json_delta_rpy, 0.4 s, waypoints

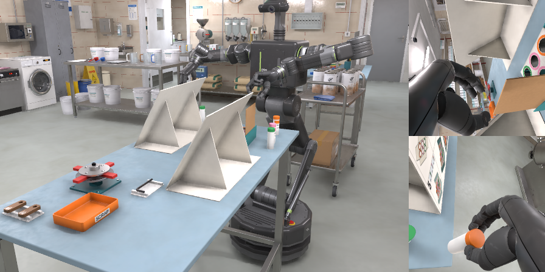R 386 -326 1043, 0 0 -100, 98 -18 0, 23, tips 15 27 124, 24 64 125, 7 66 125, -10 43 56, -22 42 51. L 475 166 1076, 78 20 -59, -34 93 -14, 31, tips 15 -24 124, 24 -70 125, 6 -69 125, -10 -40 66, -21 -39 60. Base. Camera 1825 1023 1380, -72 -62 -30, -65 76 -1

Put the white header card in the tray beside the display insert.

{"right": {"position": {"x": -26.2, "y": 121.8, "z": 28.8}, "rotation": {"roll": 0.1, "pitch": -0.2, "yaw": 12.9}, "grip": 0.08, "thumb": {"thumb_x": 1.0, "thumb_y": 18.1, "thumb_z": -5.1}, "index": {"index_x": -1.4, "index_y": -7.8, "index_z": -2.1}, "middle": {"middle_x": -0.4, "middle_y": -11.0, "middle_z": -4.1}, "ring": {"ring_x": -0.2, "ring_y": -0.6, "ring_z": 0.5}, "little": {"little_x": 0.3, "little_y": 0.0, "little_z": 0.1}}, "left": {"position": {"x": -16.0, "y": 74.4, "z": 12.5}, "rotation": {"roll": -14.1, "pitch": 13.3, "yaw": 13.4}, "grip": 0.31, "thumb": {"thumb_x": 0.1, "thumb_y": 0.8, "thumb_z": -0.3}, "index": {"index_x": -0.6, "index_y": -0.1, "index_z": -0.5}, "middle": {"middle_x": 0.0, "middle_y": -0.1, "middle_z": 0.0}, "ring": {"ring_x": -0.1, "ring_y": -0.9, "ring_z": -0.8}, "little": {"little_x": 0.2, "little_y": 0.1, "little_z": 0.0}}, "base": {"forward": 0.0, "left": -0.1, "turn_left": 0.0}}
